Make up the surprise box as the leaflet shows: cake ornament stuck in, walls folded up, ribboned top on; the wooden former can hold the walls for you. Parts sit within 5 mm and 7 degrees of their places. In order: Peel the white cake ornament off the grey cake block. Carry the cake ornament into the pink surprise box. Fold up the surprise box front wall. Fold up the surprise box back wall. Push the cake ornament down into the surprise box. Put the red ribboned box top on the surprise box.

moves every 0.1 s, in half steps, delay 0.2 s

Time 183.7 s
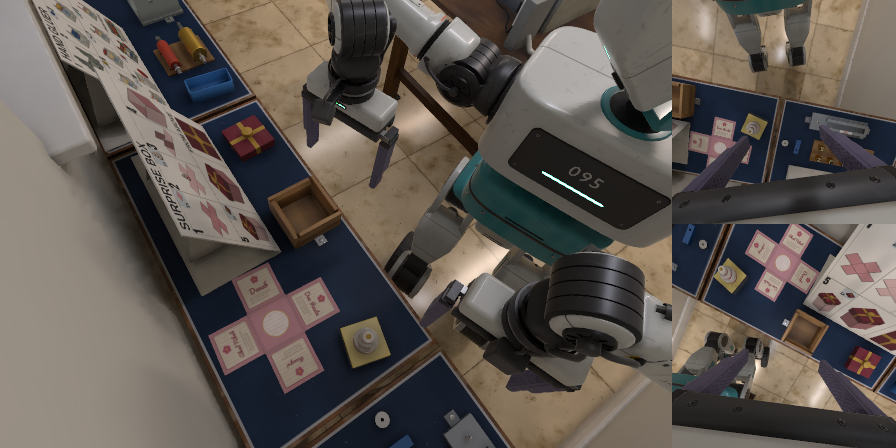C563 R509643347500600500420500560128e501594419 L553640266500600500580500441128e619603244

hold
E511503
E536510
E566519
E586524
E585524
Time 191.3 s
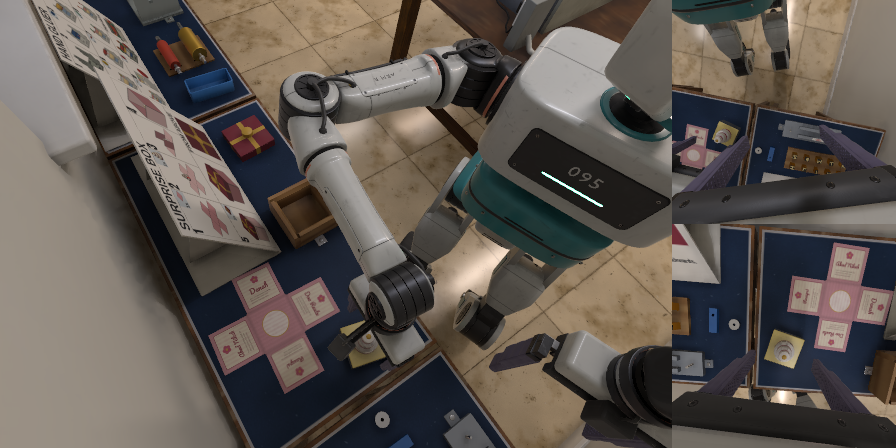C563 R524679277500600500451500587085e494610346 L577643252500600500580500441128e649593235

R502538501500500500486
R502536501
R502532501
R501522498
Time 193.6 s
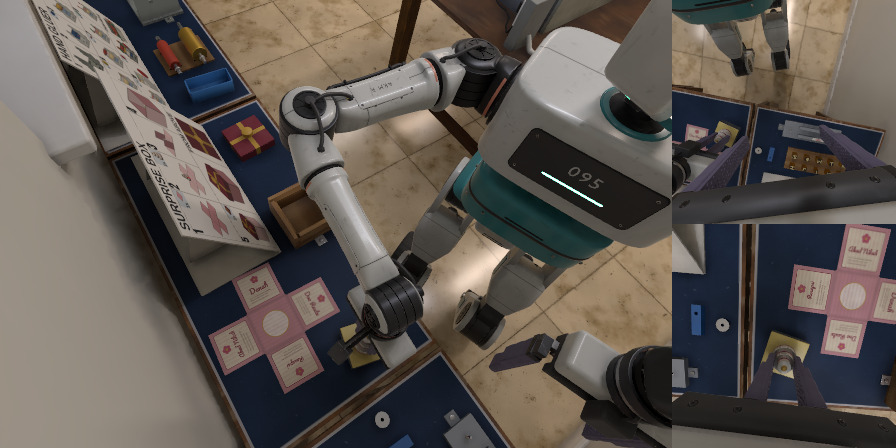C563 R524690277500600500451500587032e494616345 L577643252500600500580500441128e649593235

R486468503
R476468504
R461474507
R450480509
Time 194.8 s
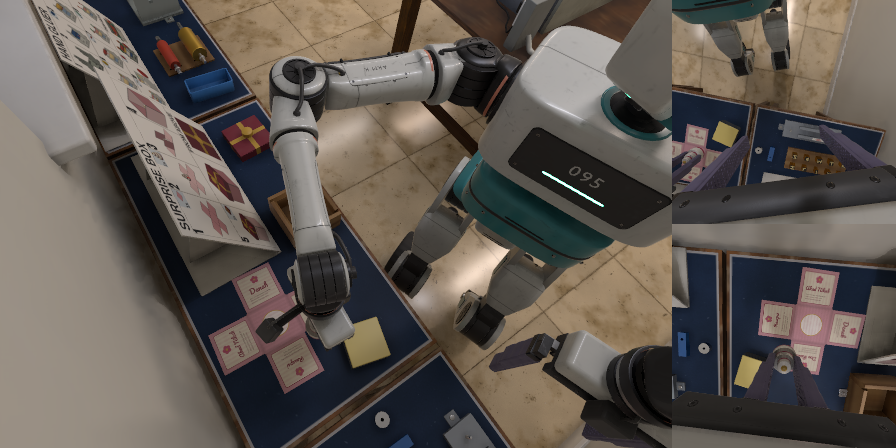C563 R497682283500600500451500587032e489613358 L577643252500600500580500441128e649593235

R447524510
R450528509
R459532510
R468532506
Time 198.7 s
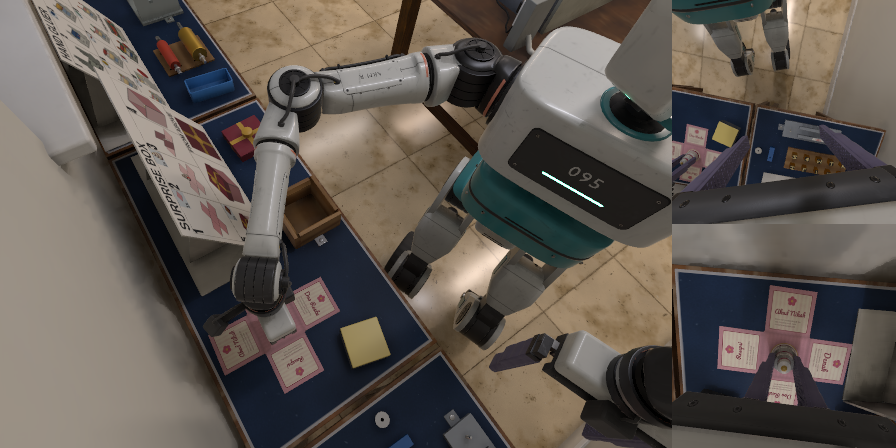C563 R478698287500600500451500587032e488620361 L577643252500600500580500441128e649593235

R504482498
R502482497
R502484497
R504486498
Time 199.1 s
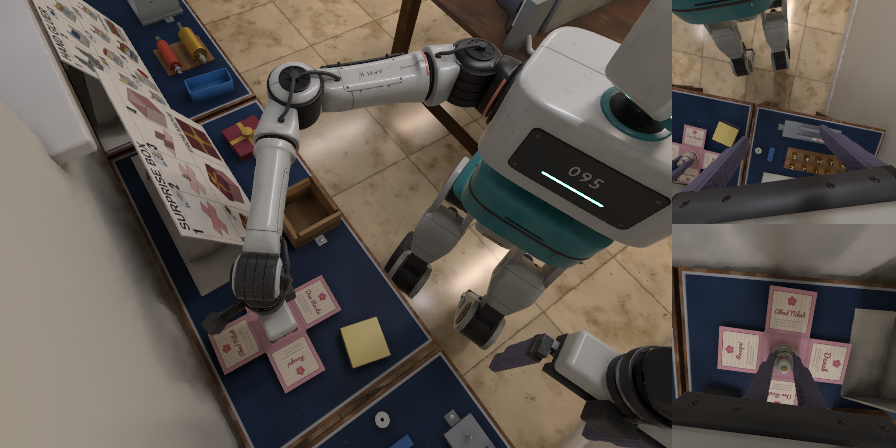C563 R479694287500600500451500587032e488618361 L577643252500600500580500441128e649593235

R504490498
R503494499
hold
hold
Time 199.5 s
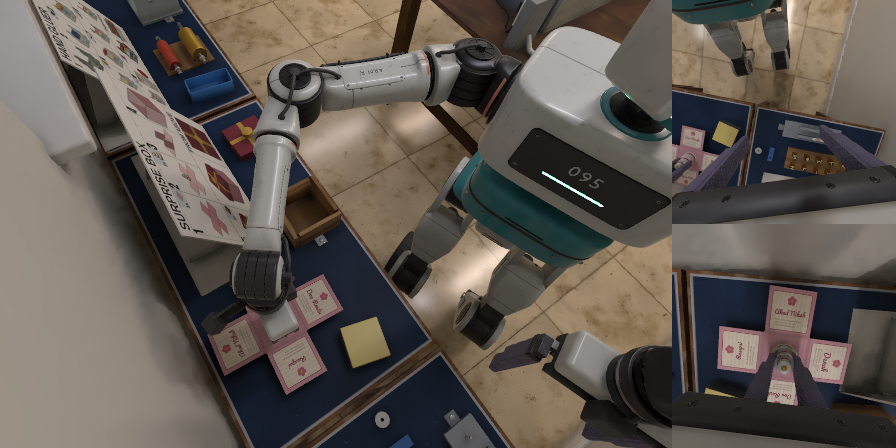C563 R480691286500600500451500587032e488617360 L577643252500600500580500441128e649593235

hold
R500496500
R500492500
R503488499
R508486498
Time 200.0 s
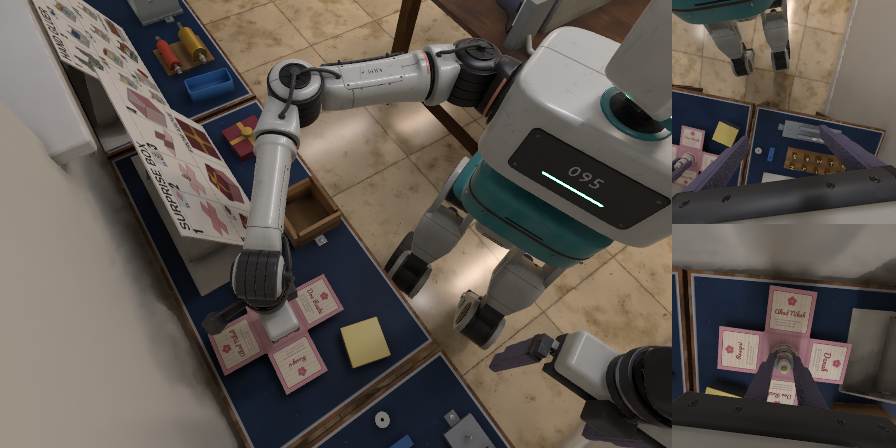C563 R480690286500600500451500587032e488617361 L577643252500600500580500441128e649593235

R513482498
R516478500
R520476502
R525474506
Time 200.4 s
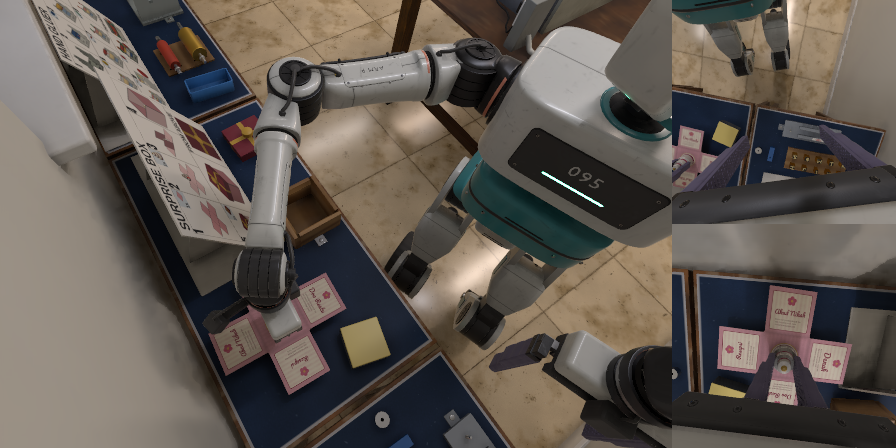C563 R482687286500600500451500587032e488615361 L577643252500600500580500441128e649593235

R529474510
R531474514501498498500
R535474519
R538476523
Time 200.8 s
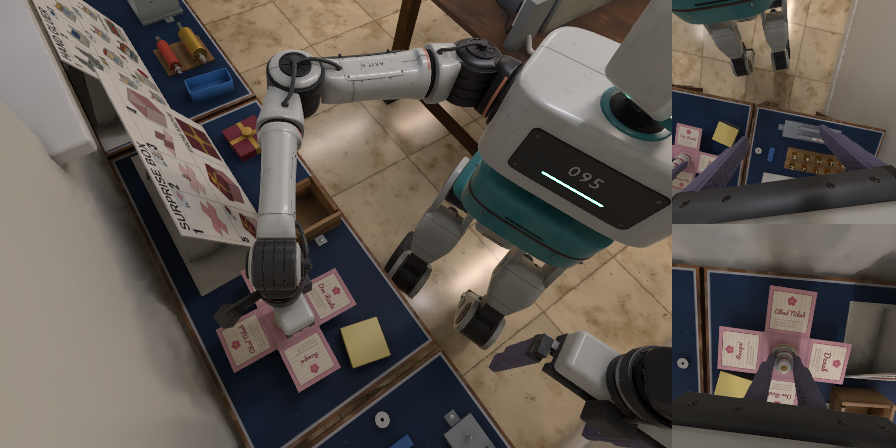C563 R487681288500600500451500587032e488613363 L577643252500600500580500441128e649593235

R540478527
R541480532500498500500e497486528
R543482538e497484531
R543482540
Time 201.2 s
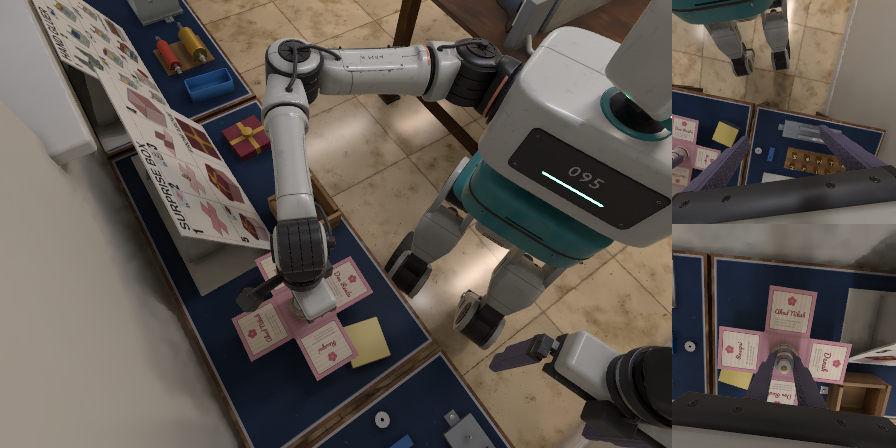C563 R496676293500600500450500586032e487611369 L577643252500600500580500441128e649593235

R539484544
R533486550501498498500
R527488556
R520488559501498498500
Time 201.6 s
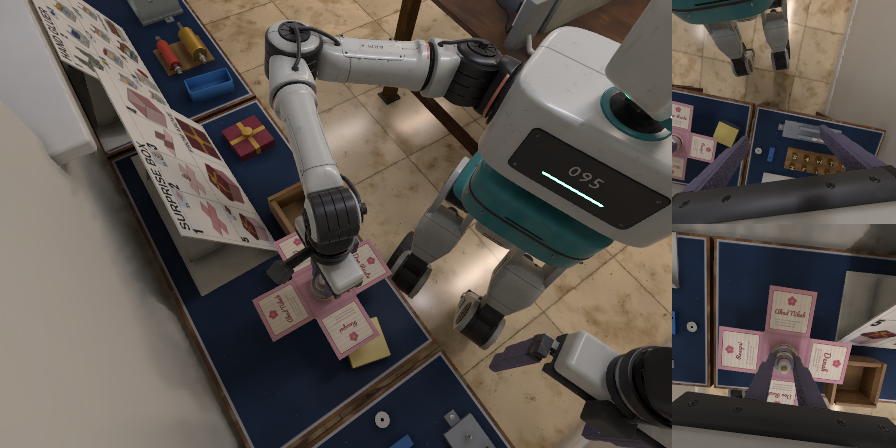C563 R503673301499600500449500586032e486609374 L577643252500600500580500441128e649593235

R514490562
R506492564
R497494563
R489496561501498498500
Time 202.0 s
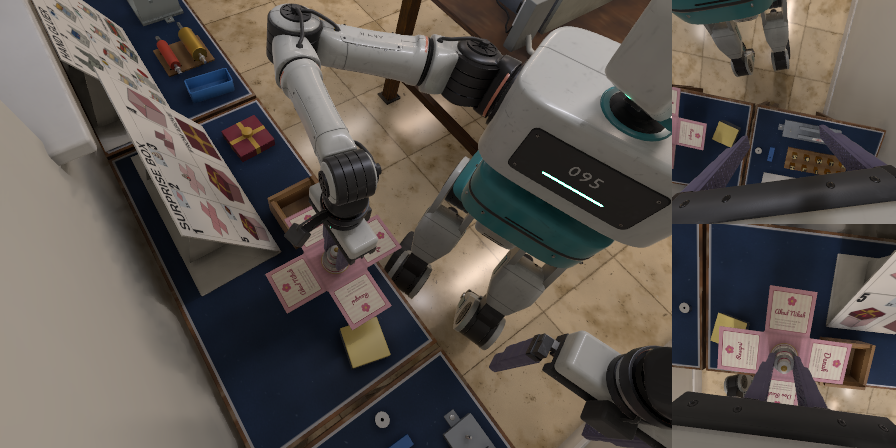C563 R508670316500600500448500585032e487610389 L577643252500600500580500441128e649593235

R483498560
R479500558502498501500
R476500555
R473502552
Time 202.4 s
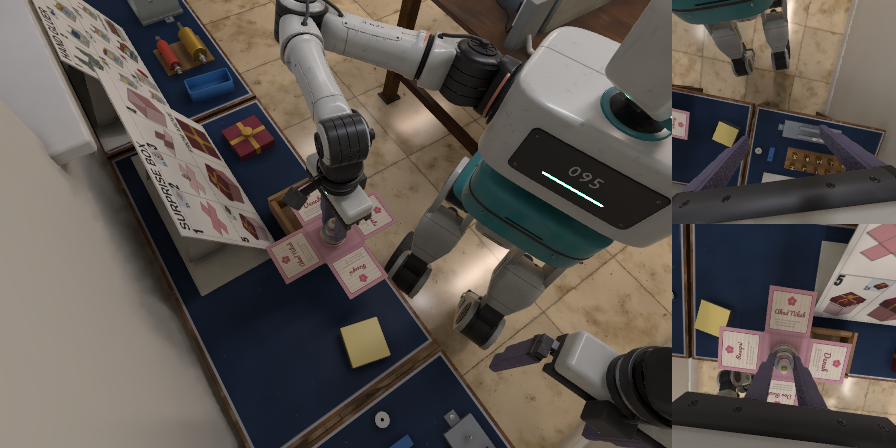C563 R505670329501600499447501585032e490613404 L577643252500600500580500441128e649593235

R474504547
R473506544
R472506539500498500500
R472508535
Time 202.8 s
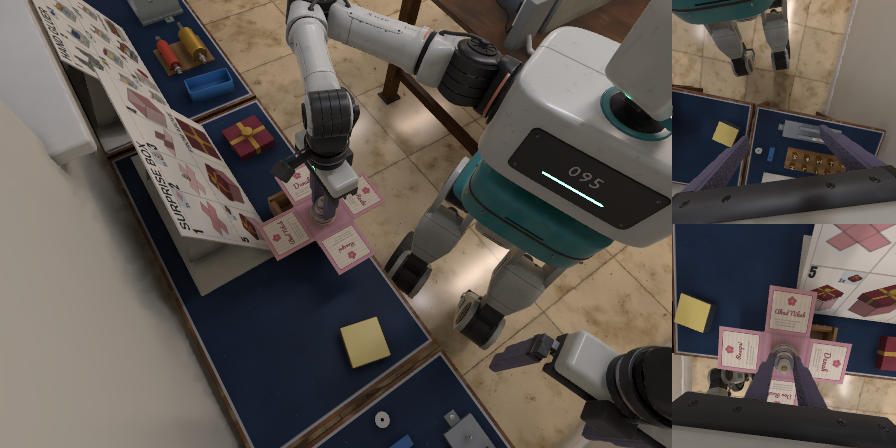C563 R500670340500600500447500585032e494616415 L577643252500600500580500441128e649593235

R477512530
R479516527
R483518520
R488518516502498501500
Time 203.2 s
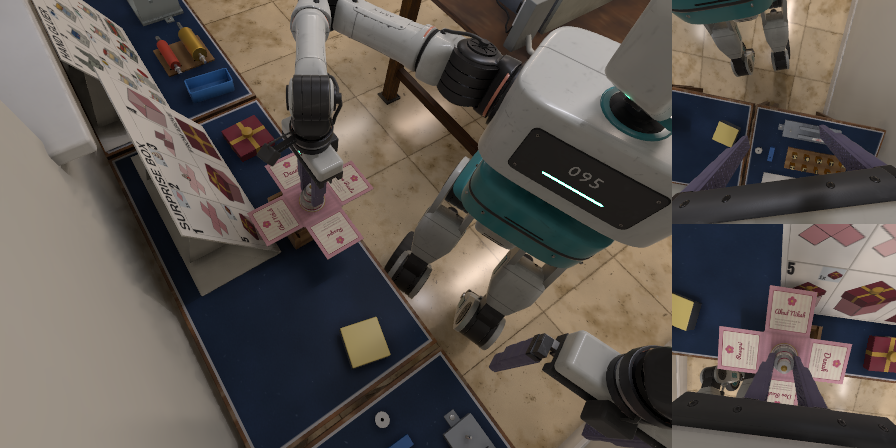C563 R494672347500600500446501584032e498618422 L577643252500600500580500441128e649593235

R491518511
R495518504
R497514501
R500508500
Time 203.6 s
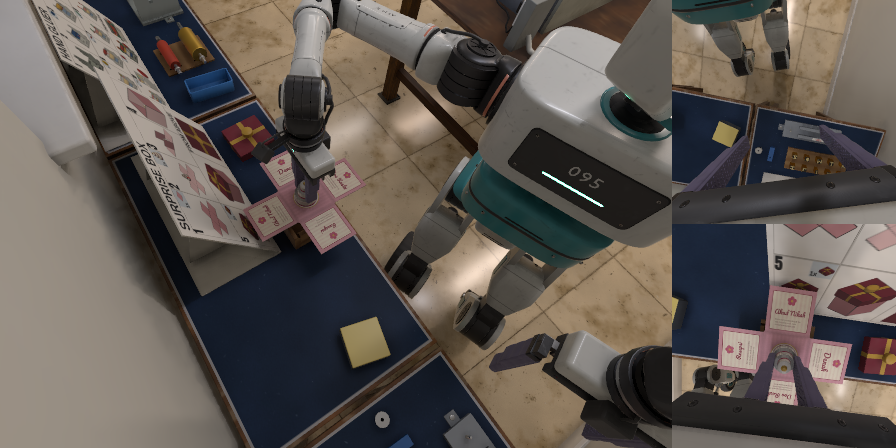C563 R492676350500600500445500584032e500619424 L577643252500600500580500441128e649593235

hold
hold
R500500500
hold
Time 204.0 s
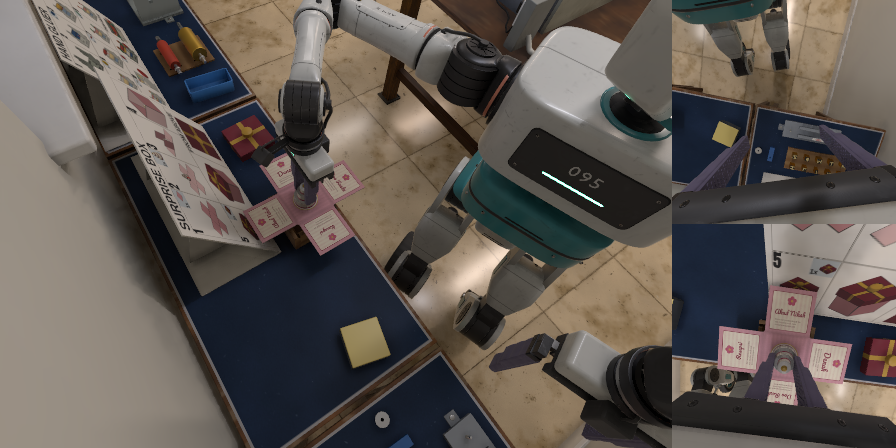C563 R491678350500600500445500584032e500619424 L577643252500600500580500441128e649593235

R500502500
R500504500
R501508498
R499512497
R499514497
R498514499
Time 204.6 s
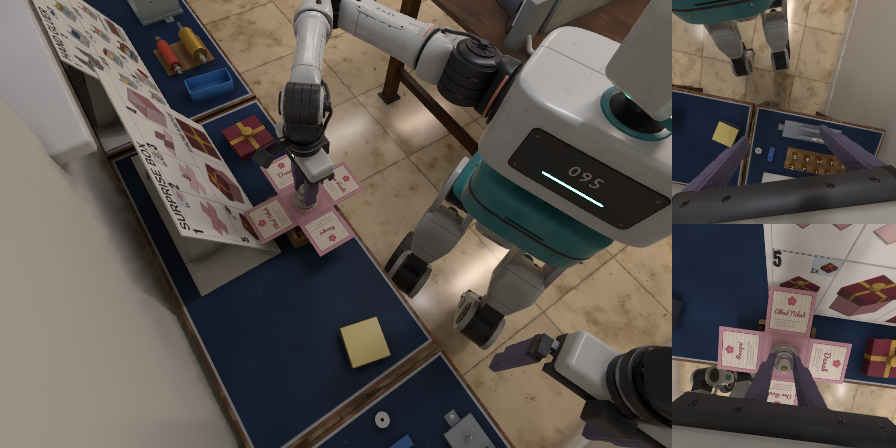C563 R491680350500600500445500584032e500619424 L577643252500600500580500441128e649593235

R498514499
R498512499
R500510500
R500508500
